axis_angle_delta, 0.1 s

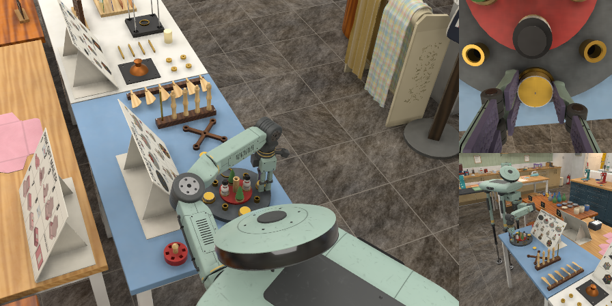R 507 -517 42, 0 0 -100, 81 -58 0, 36. Base. Camera -175 586 1430, 43 -57 -70, -78 -62 2

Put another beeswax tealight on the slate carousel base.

position: 0.0 -0.1 0.0; gripper: 5.6
